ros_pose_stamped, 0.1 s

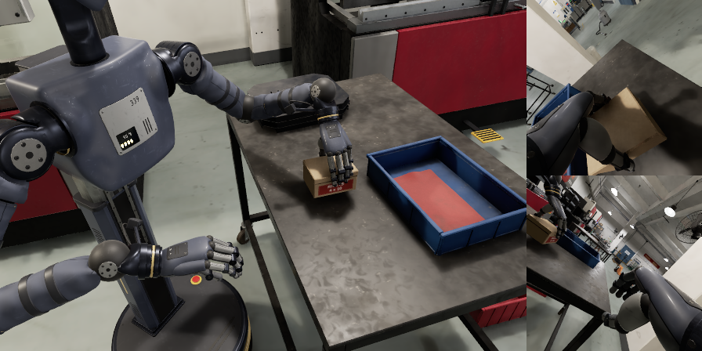R 437 -109 995, 44 38 -82, 58 57 57, 36, tips 15 21 125, 21 72 125, 4 72 125, -12 73 121, -27 75 109. L 453 352 938, 0 0 -100, -71 71 1, 96, tips 15 12 123, 21 -106 124, 4 -100 126, -12 -103 122, -28 -100 104. Camera 810 -461 1616, -46 64 -61, 84 54 -8
right_pose: {position: {x: 0.4374, y: -0.1086, z: 0.9949}, orientation: {x: 0.374, y: 0.877, z: 0.271, w: 0.133}}
right_gripper: {position: 0.0361}
right_thumb: {thumb_x: 0.0153, thumb_y: 0.0211, thumb_z: 0.1246}
right_index: {index_x: 0.0214, index_y: 0.0722, index_z: 0.1250}
right_middle: {middle_x: 0.0041, middle_y: 0.0723, middle_z: 0.1252}
right_ring: {ring_x: -0.0125, ring_y: 0.0729, ring_z: 0.1214}
right_little: {little_x: -0.0275, little_y: 0.0752, little_z: 0.1089}
left_pose: {position: {x: 0.4531, y: 0.3523, z: 0.9379}, orientation: {x: 0.383, y: -0.924, z: -0.003, w: 0.001}}
left_gripper: {position: 0.0960}
left_thumb: {thumb_x: 0.0153, thumb_y: 0.0123, thumb_z: 0.1226}
left_index: {index_x: 0.0209, index_y: -0.1063, index_z: 0.1236}
left_middle: {middle_x: 0.0039, middle_y: -0.1001, middle_z: 0.1258}
left_ring: {ring_x: -0.0125, ring_y: -0.1031, ring_z: 0.1218}
left_little: {little_x: -0.0282, little_y: -0.1003, little_z: 0.1045}

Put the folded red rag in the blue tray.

right_pose: {position: {x: 0.4371, y: -0.1086, z: 0.9950}, orientation: {x: 0.374, y: 0.877, z: 0.271, w: 0.133}}
right_gripper: {position: 0.0363}
right_thumb: {thumb_x: 0.0151, thumb_y: 0.0215, thumb_z: 0.1239}
right_index: {index_x: 0.0214, index_y: 0.0722, index_z: 0.1251}
right_middle: {middle_x: 0.0041, middle_y: 0.0729, middle_z: 0.1252}
right_little: {little_x: -0.0274, little_y: 0.0753, little_z: 0.1089}
left_pose: {position: {x: 0.4853, y: 0.3147, z: 0.9388}, orientation: {x: 0.383, y: -0.924, z: 0.000, w: -0.002}}
left_gripper: {position: 0.0853}
left_thumb: {thumb_x: 0.0137, thumb_y: -0.0181, thumb_z: 0.1266}
left_index: {index_x: 0.0212, index_y: -0.0826, index_z: 0.1286}
left_middle: {middle_x: 0.0035, middle_y: -0.0955, middle_z: 0.1259}
left_ring: {ring_x: -0.0125, ring_y: -0.1030, ring_z: 0.1218}
left_little: {little_x: -0.0287, little_y: -0.0982, little_z: 0.1050}
